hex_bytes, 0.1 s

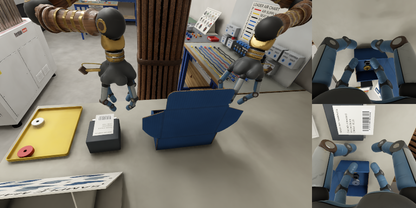R -119 390 464, 1 100 -4, 57 3 82, 59, tips 0 -39 179, 39 0 179, 0 40 179, -39 0 179. L 365 392 536, -16 98 -16, 82 4 -57, 55, tips 0 37 179, 37 0 179, 0 -37 179, -37 0 179. Base. Camera 549, 4 64 76, 100 -6 0

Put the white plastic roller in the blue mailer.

900754808800800800A998007E680081980080080081A8007E68008007FD7FD800800800800B84800800800800800800800800800800800800800800800
